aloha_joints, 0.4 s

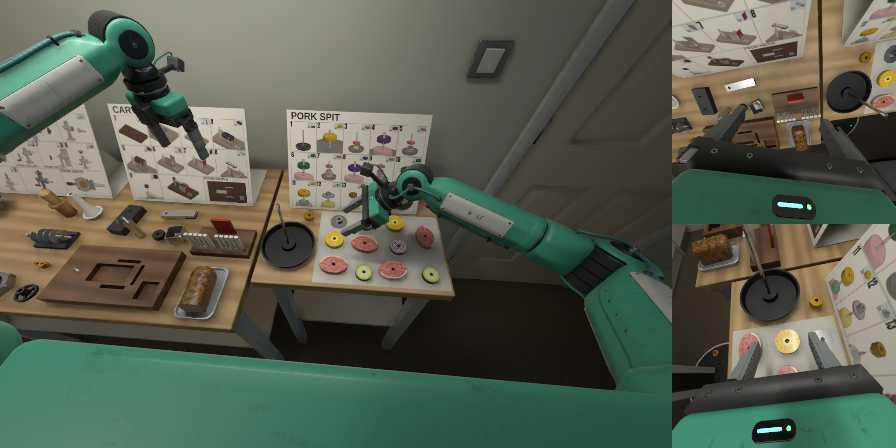R joints 58 34 -71 102 -92 56 -35, 554 11 105, -1 71 -71, 100 1 0, 70. L joints 91 60 -77 94 91 -103 15, 599 403 282, 0 0 -100, -33 -94 0, 110. Torso joints 702. Base. Head 5 52. Camera 131 7 626, 62 5 -79, 8 -100 0
[1.580, 1.051, -1.349, 1.643, 1.592, -1.801, 0.258, 1.00, 1.021, 0.588, -1.238, 1.779, -1.600, 0.982, -0.602, 0.64, 0.702, 0.000, 0.000, 0.000, 0.079, 0.901]

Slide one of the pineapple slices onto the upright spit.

[1.581, 1.049, -1.348, 1.640, 1.592, -1.802, 0.256, 1.00, 1.004, 0.562, -1.253, 1.753, -1.622, 0.962, -0.609, 0.64, 0.702, 0.000, 0.000, 0.000, 0.079, 0.901]
